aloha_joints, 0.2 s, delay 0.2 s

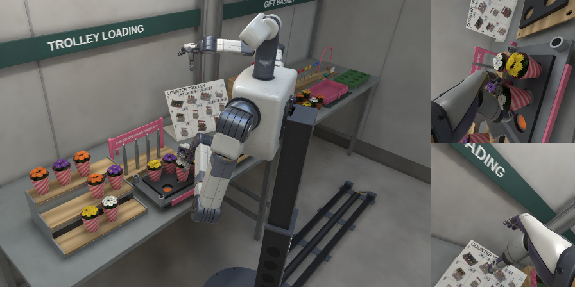R joints 88 82 -82 114 -145 69 -109, 579 -480 485, 37 -21 -91, 78 -45 43, 96, tips 15 -12 123, 21 106 124, 4 106 125, -13 107 122, -28 104 102. L joints 8 11 -61 116 -13 -74 0, 378 -51 155, 35 23 -91, -56 83 0, 62, tips 16 -8 125, 24 -85 126, 6 -86 125, -10 -43 56, -22 -42 51. Torso joints 932. Base. Camera -211 1174 1132, 29 -80 -53, -93 -37 6
[0.147, 0.200, -1.061, 2.020, -0.222, -1.296, -0.003, 0.65, 0.016, -0.008, 0.125, 0.024, -0.085, 0.126, 0.006, -0.086, 0.125, -0.010, -0.043, 0.056, -0.022, -0.042, 0.051, 1.543, 1.426, -1.432, 1.993, -2.527, 1.206, -1.905, 1.00, 0.015, -0.012, 0.123, 0.021, 0.106, 0.124, 0.004, 0.106, 0.125, -0.013, 0.107, 0.122, -0.028, 0.104, 0.102, 0.932, 0.000, 0.000, 0.000]

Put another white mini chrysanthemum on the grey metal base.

[0.144, 0.201, -1.062, 1.997, -0.227, -1.271, 0.003, 0.49, 0.016, -0.022, 0.124, 0.023, -0.078, 0.126, 0.006, -0.078, 0.124, -0.010, -0.042, 0.056, -0.022, -0.042, 0.051, 1.543, 1.427, -1.432, 1.993, -2.527, 1.205, -1.905, 1.00, 0.015, -0.012, 0.123, 0.021, 0.106, 0.124, 0.004, 0.106, 0.125, -0.013, 0.107, 0.122, -0.028, 0.104, 0.102, 0.932, 0.000, 0.000, 0.000]
